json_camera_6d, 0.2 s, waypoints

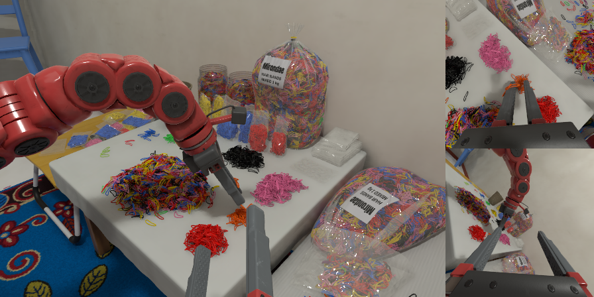R 5 100 342, 7 -56 82, 63 -61 -47, 80. L 28 89 602, 47 72 51, 16 50 -85, 17. Camera 440, -1 -86 -51
{"right": {"position": [0.005, 0.100, 0.342], "rotation": [-0.770, -0.554, -0.317, 0.635, -0.614, -0.469], "gripper": 0.080}, "left": {"position": [0.028, 0.089, 0.602], "rotation": [0.868, -0.482, -0.123, 0.159, 0.503, -0.850], "gripper": 0.017}}

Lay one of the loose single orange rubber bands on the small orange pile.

{"right": {"position": [0.005, 0.099, 0.342], "rotation": [-0.767, -0.558, -0.316, 0.638, -0.614, -0.465], "gripper": 0.080}, "left": {"position": [0.008, 0.048, 0.640], "rotation": [0.869, -0.480, -0.119, 0.157, 0.497, -0.854], "gripper": 0.031}}
